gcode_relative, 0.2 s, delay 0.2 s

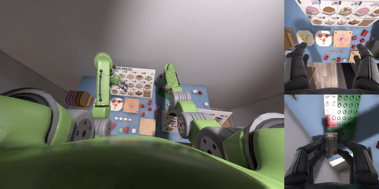R 591 -150 840, 0 0 -100, -90 43 0, 27, tips 19 -21 146, 18 21 146, -18 20 146, -18 -22 146. L 401 225 1073, 0 0 -100, 0 -100 0, 126, tips 18 74 147, 18 -74 147, -18 -74 147, -18 74 147. Base. Camera 94 7 1671, 41 4 -91, 11 -99 0

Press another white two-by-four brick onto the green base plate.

T1 G91 G1 X-0.3 Y-0.6 Z-5.3 A0.0 B0.0 C0.0 S12.0
